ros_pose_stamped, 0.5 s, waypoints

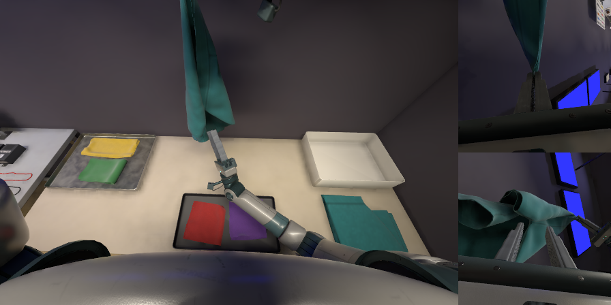R 542 79 369, 63 36 69, -60 -34 72, 46. L 632 95 792, 63 75 -21, -76 65 0, 3. Base. Camera 127 1 848, 57 2 -82, 3 -100 0
right_pose: {position: {x: 0.5415, y: 0.0790, z: 0.3692}, orientation: {x: 0.196, y: 0.342, z: 0.795, w: 0.461}}
right_gripper: {position: 0.0458}
left_pose: {position: {x: 0.6321, y: 0.0952, z: 0.7925}, orientation: {x: -0.328, y: 0.705, z: 0.264, w: 0.571}}
left_gripper: {position: 0.0033}
base: {forward: 0.0000, left: 0.0000, turn_left: 0.000}

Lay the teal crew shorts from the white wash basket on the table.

right_pose: {position: {x: 0.5927, y: 0.1152, z: 0.4248}, orientation: {x: 0.213, y: 0.310, z: 0.763, w: 0.526}}
right_gripper: {position: 0.0434}
left_pose: {position: {x: 0.6322, y: 0.0964, z: 0.7926}, orientation: {x: -0.327, y: 0.704, z: 0.264, w: 0.572}}
left_gripper: {position: 0.0015}
base: {forward: 0.0000, left: 0.0001, turn_left: 0.000}
